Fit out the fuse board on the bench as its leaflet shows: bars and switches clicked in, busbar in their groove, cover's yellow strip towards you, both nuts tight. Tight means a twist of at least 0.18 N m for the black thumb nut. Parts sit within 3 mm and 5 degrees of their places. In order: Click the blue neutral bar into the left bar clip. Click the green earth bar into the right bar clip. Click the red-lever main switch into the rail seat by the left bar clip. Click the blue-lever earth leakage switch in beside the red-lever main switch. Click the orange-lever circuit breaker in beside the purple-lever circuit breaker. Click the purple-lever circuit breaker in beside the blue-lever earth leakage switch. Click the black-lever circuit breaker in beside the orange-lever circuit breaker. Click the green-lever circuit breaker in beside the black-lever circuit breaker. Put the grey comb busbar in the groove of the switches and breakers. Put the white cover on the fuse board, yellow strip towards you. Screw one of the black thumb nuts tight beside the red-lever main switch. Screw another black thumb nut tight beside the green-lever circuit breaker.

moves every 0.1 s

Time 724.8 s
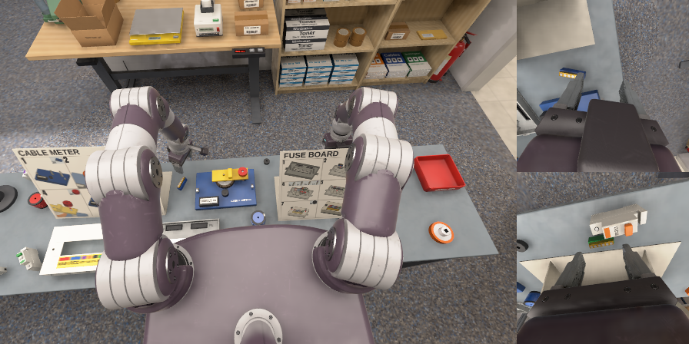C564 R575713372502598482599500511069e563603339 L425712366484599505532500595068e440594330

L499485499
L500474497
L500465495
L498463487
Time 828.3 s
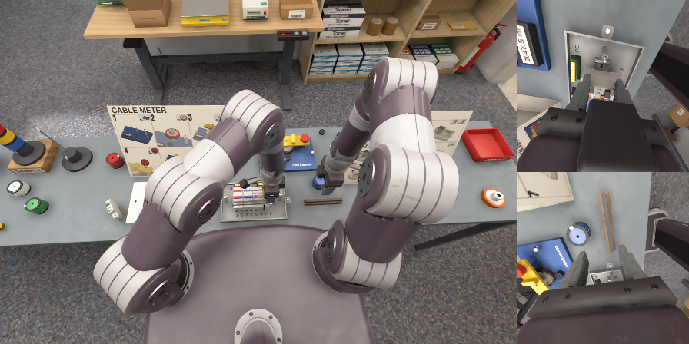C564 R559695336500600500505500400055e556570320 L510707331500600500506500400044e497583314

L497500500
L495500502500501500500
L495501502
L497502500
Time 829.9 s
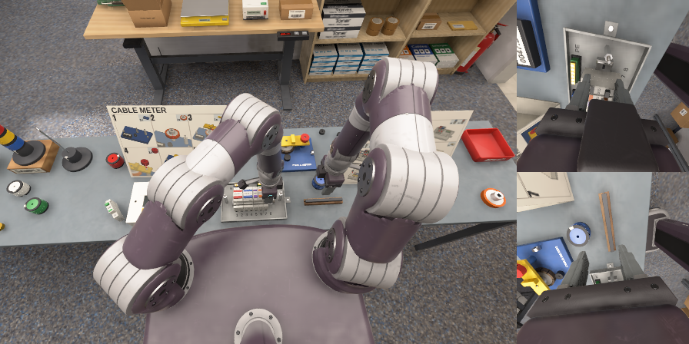C564 R559695336500600500505500400055e556570320 L509711332500600500505500400044e497586316

hold
hold
hold
L499499498500500499514
L499499498500500499511
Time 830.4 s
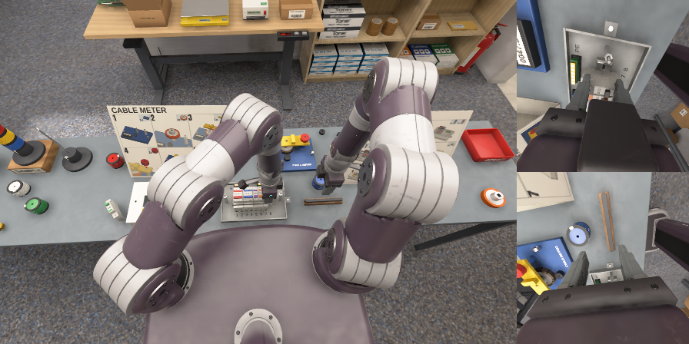C564 R559695336500600500505500400055e556570320 L509711332500600500505500400053e497586316

L499499498500500500500
hold
R501499497 L500497499
R505499494 L500491499
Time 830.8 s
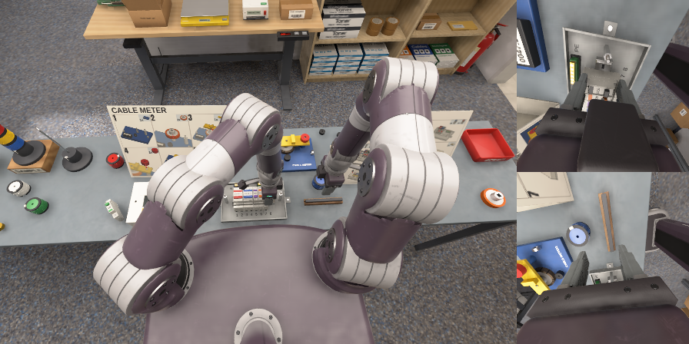C564 R559695335500600500505500400055e556570320 L509710331500600500505500400055e497586316

R511498489 L498484498
R518498484 L493475498
R524498482 L485471498500499500500
R525499481e521500485 L473473499500497500500e491485498
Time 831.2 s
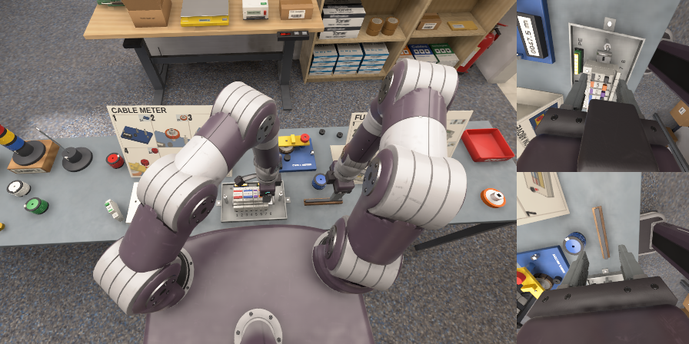C564 R567695330500600500505500400055e562569317 L506701331500600500505500400055e494577314

R523500482e518501484 L459479500500495500500e472477505
R517499486 L446487499500494500500
R509499491 L439495498500493500500
R504499495 L436501499499493500500
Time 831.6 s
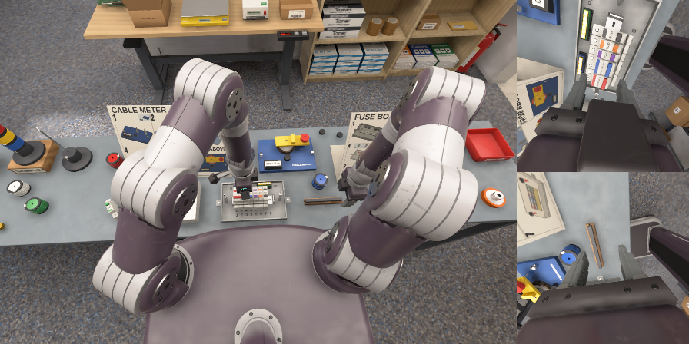C564 R574695324500600500505500400055e568569313 L489695331500600501512501401055e479569318

L436502500499493501500
L437501499500492500500
L438500496500492500504
R499499499 L439500497500493500500
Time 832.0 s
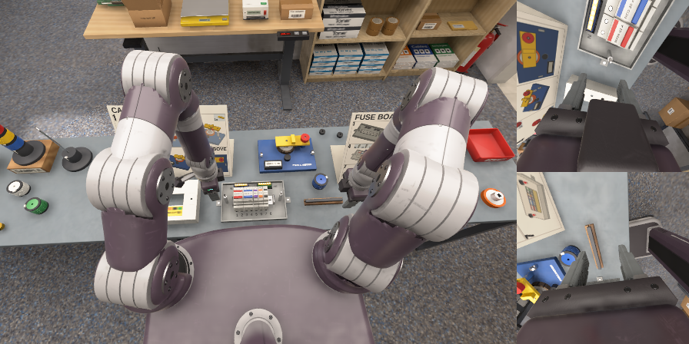C564 R575695324500600500505500400055e569569312 L459696330500600500525500403059e458569323

L439499498500493500497
L439499498500492501500
L438499497500492501500
L438497496500493501500
